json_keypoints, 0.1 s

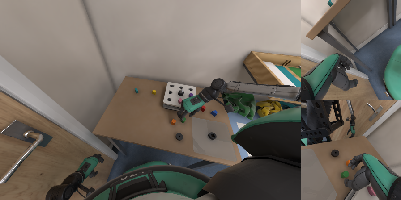R 315 -303 863, 0 0 -100, 3 100 0, 40, tips 15 20 124, 24 74 125, 6 75 125, -10 40 66, -21 39 60. L 245 238 644, 0 1 -100, -88 47 1, 40, tips 15 -19 125, 21 -74 125, 4 -74 125, -12 -75 122, -27 -77 109. Base. Camera 105 -22 1353, 60 -19 -78, -28 -96 2
{"right": {"points": [314.8, -302.9, 983.3, 314.1, -333.2, 863.4, 315.8, -273.3, 863.2], "thumb": [14.5, 19.6, 124.2], "index": [23.8, 74.4, 125.0], "middle": [6.3, 74.5, 125.5], "ring": [-10.0, 40.1, 66.3], "little": [-21.5, 38.8, 59.6]}, "left": {"points": [245.3, 236.8, 764.4, 218.4, 252.2, 644.6, 271.5, 223.7, 644.2], "thumb": [14.8, -19.1, 124.6], "index": [20.9, -74.3, 125.3], "middle": [4.1, -74.3, 125.1], "ring": [-12.4, -74.9, 121.7], "little": [-27.4, -77.0, 109.2]}, "base": [0.0, 0.0, 0.000]}

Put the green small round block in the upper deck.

{"right": {"points": [315.1, -302.0, 979.0, 314.4, -332.2, 859.1, 316.1, -272.4, 858.9], "thumb": [14.6, 19.6, 124.2], "index": [23.8, 74.5, 124.9], "middle": [6.3, 73.8, 125.4], "ring": [-10.0, 39.8, 66.2], "little": [-21.2, 38.8, 59.6]}, "left": {"points": [245.3, 236.9, 764.4, 218.5, 252.2, 644.6, 271.5, 223.8, 644.2], "thumb": [15.4, -19.1, 123.8], "index": [20.9, -74.7, 125.3], "middle": [4.1, -74.9, 124.8], "ring": [-12.4, -75.1, 121.7], "little": [-27.5, -76.9, 109.3]}}
